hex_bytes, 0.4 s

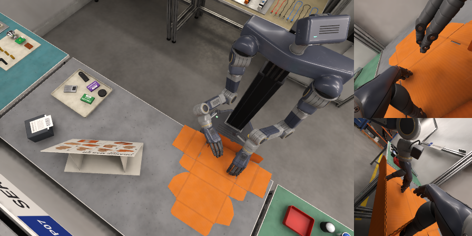R 274 1110 346, 9 88 -47, 49 -45 -74, 96, tips 14 -12 123, 21 105 124, 4 106 126, -13 107 122, -28 104 102. L 393 1167 272, -1 100 -1, 54 2 84, 96, tips 15 12 123, 21 -106 124, 4 -108 125, -13 -107 122, -28 -104 102. Base. Camera 1183, 5 90 43, 100 -5 0

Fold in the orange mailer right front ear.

9F99288BA8A29CB76B00080080E8048008008008008008008008008008008008007FC8047FE800800800000800800800800800800803818810800800800800800800800800800
